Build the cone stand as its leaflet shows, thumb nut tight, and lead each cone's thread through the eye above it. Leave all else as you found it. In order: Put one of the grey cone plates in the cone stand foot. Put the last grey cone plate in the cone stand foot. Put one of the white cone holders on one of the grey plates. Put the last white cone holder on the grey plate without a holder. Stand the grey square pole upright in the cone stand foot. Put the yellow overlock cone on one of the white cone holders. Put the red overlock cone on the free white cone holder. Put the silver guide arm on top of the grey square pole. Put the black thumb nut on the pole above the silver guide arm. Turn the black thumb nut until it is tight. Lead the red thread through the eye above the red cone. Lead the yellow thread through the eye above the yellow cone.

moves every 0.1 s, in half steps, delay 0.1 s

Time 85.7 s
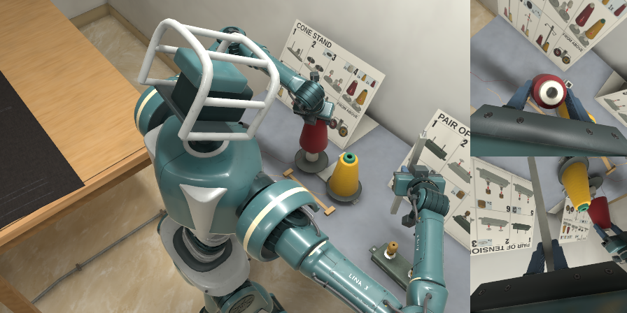C551 R595745429512554583401500514015e561711314 L545762496519588543592500460063e482707525

L500570500
L499562498
L499554498
L499538498
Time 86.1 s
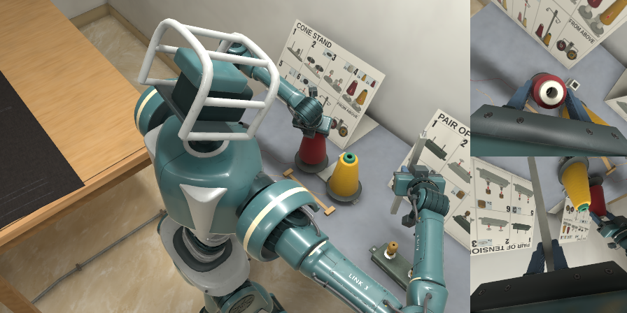C551 R595745429512554583401500514015e561711314 L545777496519588543591500460063e483715525

L500522500
L500508500
hold
hold
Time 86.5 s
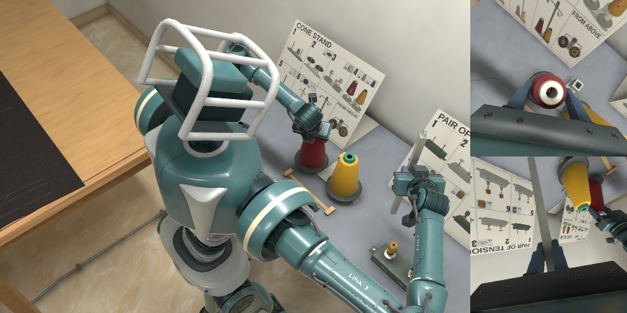C551 R595745429512554583401500514015e561711314 L545781496519588543591500459063e483719524

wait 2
R497500527500486500500 L499500498500500500523
R496502556500472500500
R493504583500458500500e561548580
R492506596500452500500e566554607
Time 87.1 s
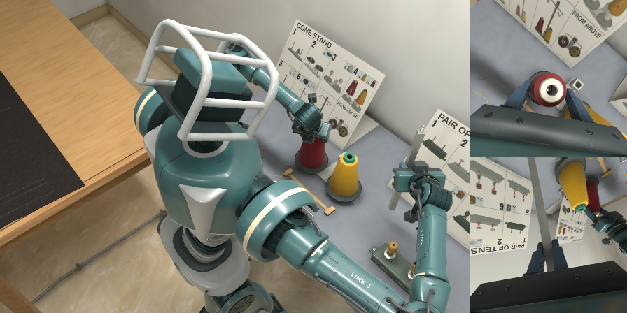C551 R595745435503555584400500504015e566715319 L544781495519588543591500460072e483719524

R487506603500448500500e561554622
R480508600500452500500e549542626
R473506592502460499500e535528614 L498502501
R467504582502470499500 L498496501
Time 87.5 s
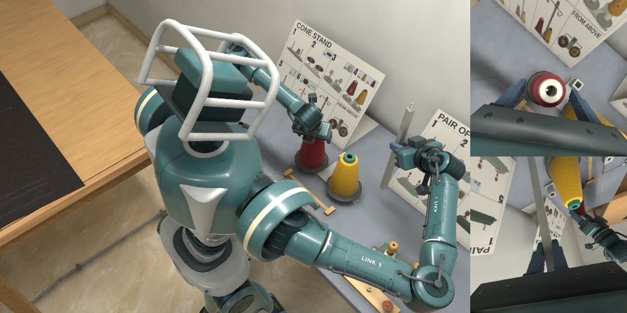C551 R592747456473555579405499468015e578726344 L545781495519588543591500459086e483719524

R461504572500478500500 L497476495
R458506567500482500500 L493454492500502500500
R455506566502486499500 L481438504500516500500
R452506564500488500500 L468434521500532500500
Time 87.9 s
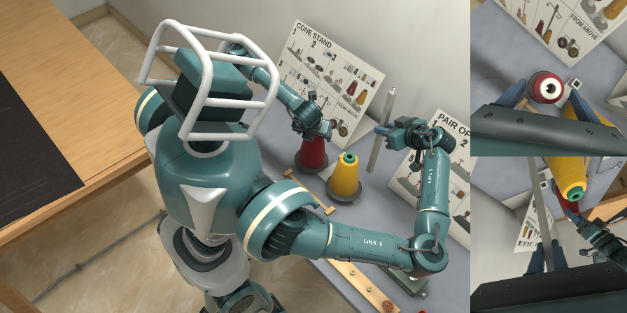C551 R585749472458554573413500450015e582729362 L544776495519588543591500459086e483717525

R450504565500488500500 L455446545500550500500
R452504564500490500500 L446462562500564500500e364466560
R460504554500492500500 L443474569501570497500e341474550
R469502542500492500500 L446476565501566497500
